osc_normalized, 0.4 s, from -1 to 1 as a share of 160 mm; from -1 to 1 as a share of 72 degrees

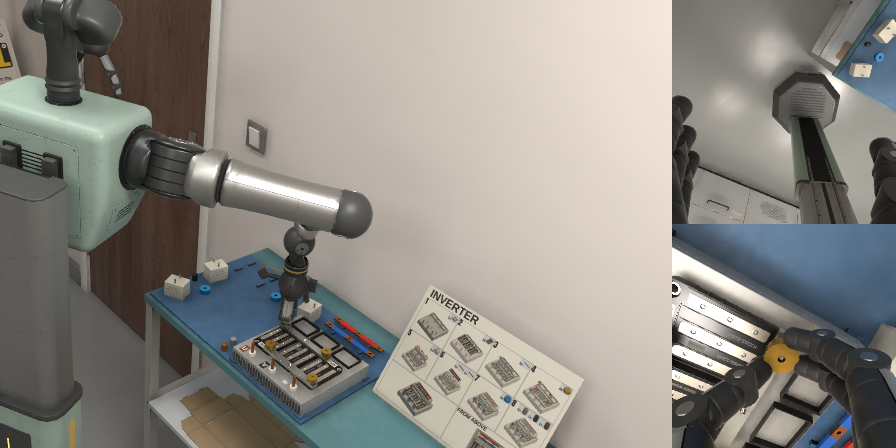R 372 -411 89, 0 0 -100, 99 13 0, 15, tips 0 -18 144, 23 9 146, 0 14 146, -23 95 136. L 438 209 547, 0 0 -100, 0 -100 0, 126, tips 0 76 145, 23 -74 147, 0 -74 147, -23 -74 147. Base. Camera -1084 -877 1239, 84 22 -49, 33 -94 14

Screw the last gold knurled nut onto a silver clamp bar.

[-0.008, -0.002, 0.000, 0.002, 0.001, -0.092, 0.99, 0.000, 0.023, -0.011, 0.000, -0.017, -0.007, 0.000, -0.021, -0.009, 0.000, -0.032, 0.024, 0.000, 0.000, 0.000, 0.000, 0.000, 0.000, -1.00, 0.000, 0.000, 0.000, 0.000, 0.000, 0.000, 0.000, 0.000, 0.000, 0.000, 0.000, 0.000, 0.000, 0.000, 0.000]
